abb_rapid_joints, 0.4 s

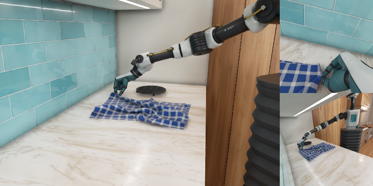R joints 2 66 43 96 -29 3, 331 -790 23, 39 18 -90, 56 -82 8, 0, tips 15 39 124, 16 55 125, 6 44 66, -10 41 59, -21 40 54. Torso joints 459. Camera 825 321 376, -47 -84 -27, -87 49 0
MoveAbsJ [1.5,66.3,42.9,95.9,-29.4,3.0], vmax, fine, tool0;
g_MoveTo 0.0;
Set_thumb [15.2,39.2,123.8];
Set_index [16.3,55.2,124.7];
Set_middle [6.3,43.7,66.4];
Set_ring [-9.7,41.3,59.1];
Set_little [-21.4,40.4,53.6];
Set_torso [459.3];

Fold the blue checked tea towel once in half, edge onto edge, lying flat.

MoveAbsJ [-8.8,71.5,48.1,108.9,-24.0,1.8], vmax, fine, tool0;
g_MoveTo 22.8;
Set_thumb [15.2,19.7,124.8];
Set_index [15.0,73.9,125.6];
Set_middle [6.3,43.3,73.2];
Set_ring [-9.7,40.1,66.3];
Set_little [-21.5,38.7,58.9];
